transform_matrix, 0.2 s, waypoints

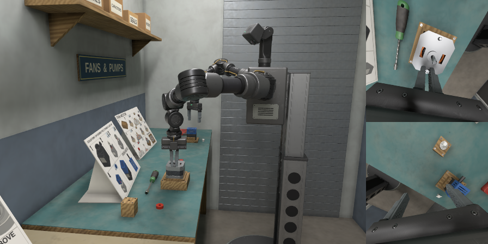R 484 -391 987, 0 0 -100, 78 -62 1, 94. L 445 352 917, 0 0 -100, -98 -20 0, 9. Base. Camera 144 1563 1344, 21 -96 -19, -98 -21 0
right matrix: 0.622 0.783 0.005 0.484 0.783 -0.622 -0.003 -0.391 0.001 0.006 -1.000 0.987; gripper: 0.094
left matrix: 0.196 -0.981 -0.001 0.445 -0.981 -0.196 -0.003 0.352 0.002 0.002 -1.000 0.917; gripper: 0.009
base: 0.000 0.000 0.000

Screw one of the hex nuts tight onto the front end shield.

right matrix: 0.622 0.783 0.005 0.484 0.783 -0.622 -0.004 -0.391 0.000 0.006 -1.000 0.986
left matrix: -0.281 -0.960 -0.003 0.445 -0.960 0.281 -0.002 0.353 0.003 0.002 -1.000 0.917; gripper: 0.000
